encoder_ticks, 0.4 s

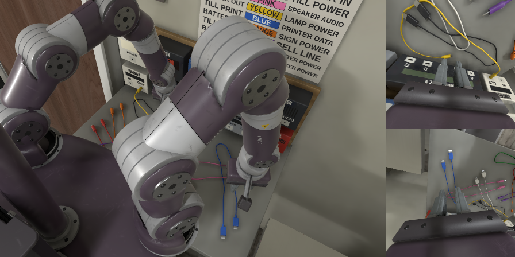R joints 31 -7 38 131 28 14 -83, 268 -283 209, 13 6 -99, -42 91 0, 24. L joints -19 43 20 97 -62 9 86, 500 70 106, 30 4 -95, -11 99 0, 21. Torso joints 780. Base. Camera -130 -312 896, 57 26 -78, 48 -88 6
2398,1973,2478,3543,2371,2210,1101,24,1833,2537,2275,3148,1343,2149,3026,21,780,0,0,2048

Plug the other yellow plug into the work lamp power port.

2399,1973,2479,3542,2372,2211,1099,24,1702,2728,2087,3045,1654,2271,2864,24,780,0,0,2048
